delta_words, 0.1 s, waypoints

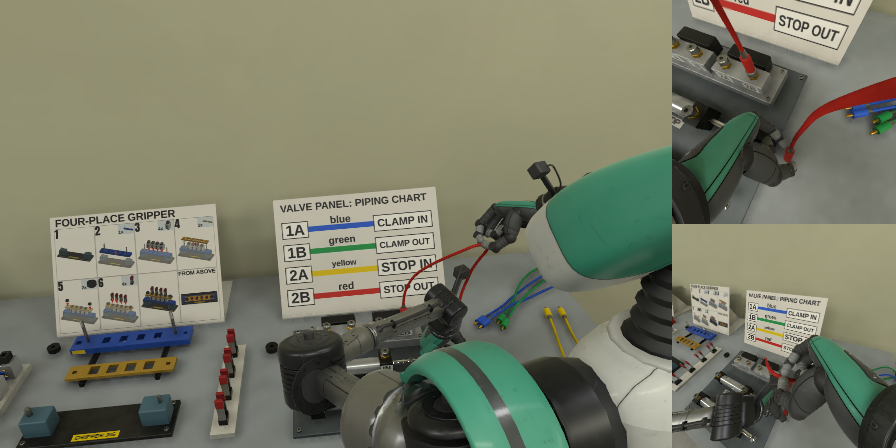R 245 516 883, -65 74 -15, -23 -1 97, 0, tips 17 36 107, 19 52 108, 7 44 66, -10 42 59, -22 41 53. L 216 785 884, 58 81 5, 67 -44 -59, 13, tips 15 -27 125, 15 -67 126, 6 -43 74, -10 -40 66, -22 -39 59. Base. Camera 1673, -3 45 89, 100 6 0

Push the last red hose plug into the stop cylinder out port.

R near 1 open 1t501506497i501495497m500500499r500500499l500499499 L right 1 away 1 tipaway 0 close 5t500495500i501505500m500500500r500500500l500500500
